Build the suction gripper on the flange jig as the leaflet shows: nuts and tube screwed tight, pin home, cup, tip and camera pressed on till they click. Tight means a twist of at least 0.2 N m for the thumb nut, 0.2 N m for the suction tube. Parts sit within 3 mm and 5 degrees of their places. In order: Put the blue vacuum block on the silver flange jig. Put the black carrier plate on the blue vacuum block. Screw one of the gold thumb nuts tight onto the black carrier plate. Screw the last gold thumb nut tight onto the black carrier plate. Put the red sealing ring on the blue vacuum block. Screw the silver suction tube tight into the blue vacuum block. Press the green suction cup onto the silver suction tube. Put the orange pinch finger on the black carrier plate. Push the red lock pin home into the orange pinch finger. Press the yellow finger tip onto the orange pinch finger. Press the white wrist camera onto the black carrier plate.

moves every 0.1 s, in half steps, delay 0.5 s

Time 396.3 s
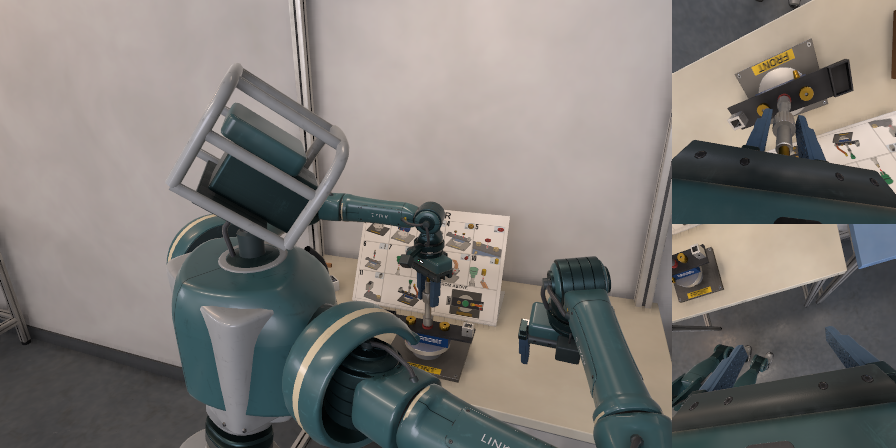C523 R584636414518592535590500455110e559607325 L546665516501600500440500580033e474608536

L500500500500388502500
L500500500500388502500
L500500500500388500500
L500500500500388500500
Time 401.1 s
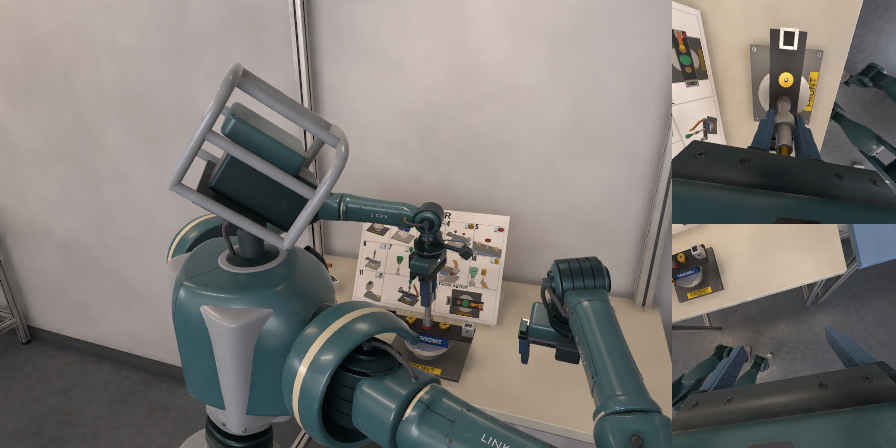C523 R584636414518592535590500455110e559607325 L546666516501600500438500422025e474607536

L500500500500612498500
L500500500500612500500
L500500500500614500500
L502500500500614498500
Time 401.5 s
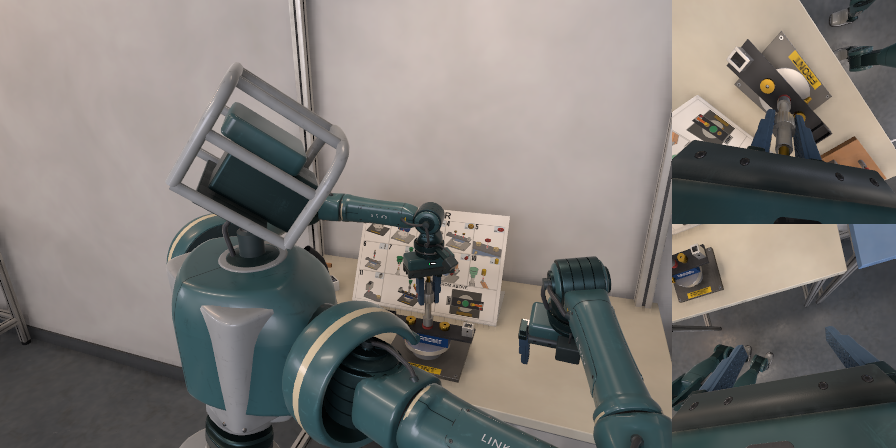C523 R584636414518592535590500455110e559607325 L546666516501600500400500492025e474608536

L502500500500612498500
L500500500500604500500
L500500500500566500500
L500500500500526500500
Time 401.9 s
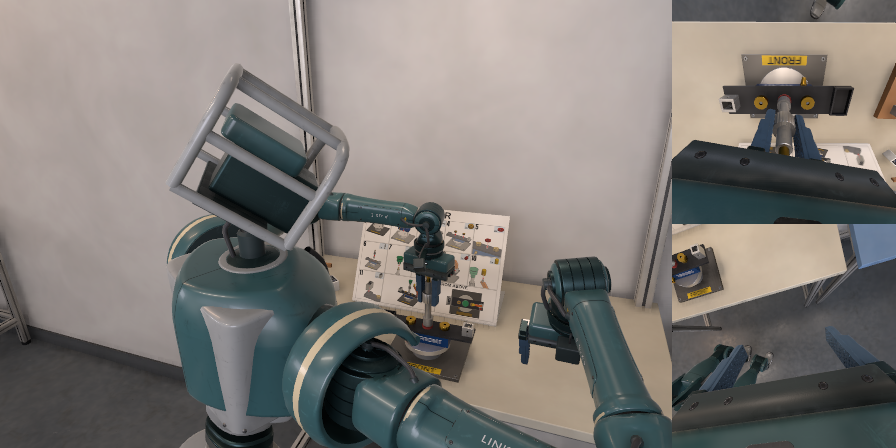C523 R584636414518592535590500455110e559608325 L546666516501600500426501567025e474607536

hold
hold
L502500500500500500515
L502500500500500500508
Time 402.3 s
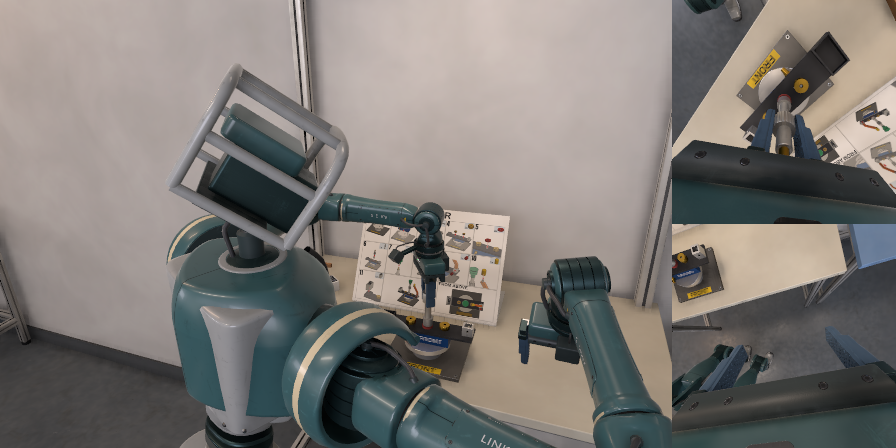C523 R584636414518592535590500455110e559607325 L546666516501600500498500600025e474608536

L500500500
hold
L500500500500492500500
L500500500500454500500
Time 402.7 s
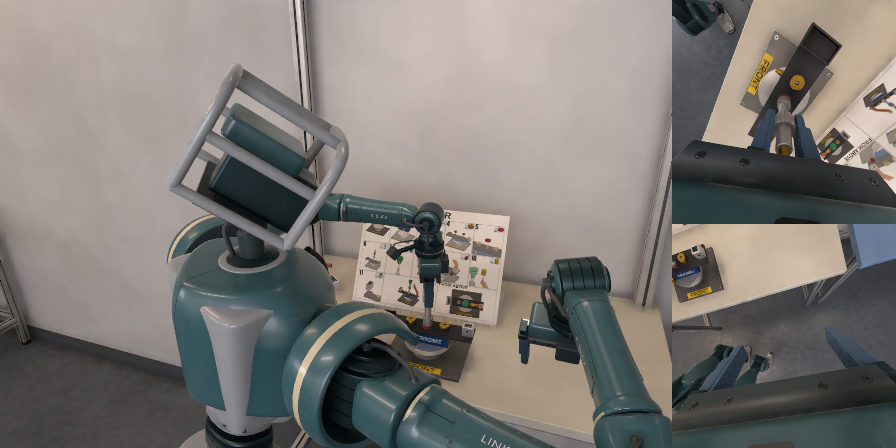C523 R584636414518592535590500455110e559607325 L546666516501600500509500600025e474608536

L500500500500412500500
L500500500500392500500
L500500500498388500500e502494500
L500500500498388500500
